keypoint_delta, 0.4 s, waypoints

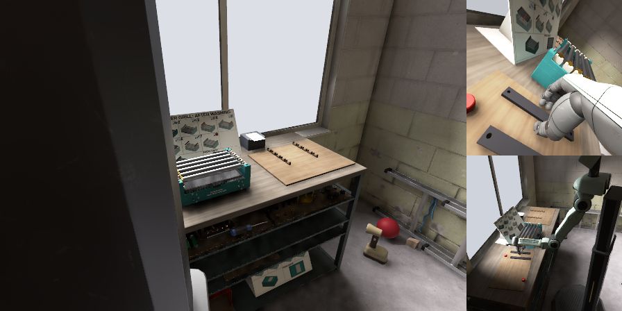R -359 606 863, 0 100 1, 86 0 51, 38, tips 19 27 149, 31 84 150, 8 85 150, -14 49 79. Base. Camera 633, 0 44 90, 100 1 0

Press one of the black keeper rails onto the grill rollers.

R500505500519500511481500489t502517496i499491498m499492498r500500496 B500500500
